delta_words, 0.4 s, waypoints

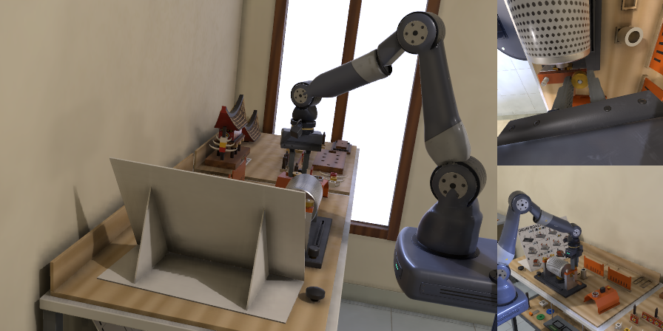R 181 470 1555, 0 100 0, -100 0 1, 25. Base. Camera 634, 3 28 96, 100 -9 0

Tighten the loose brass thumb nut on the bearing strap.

R left 1 near 1 cw 48 close 5 B500500500
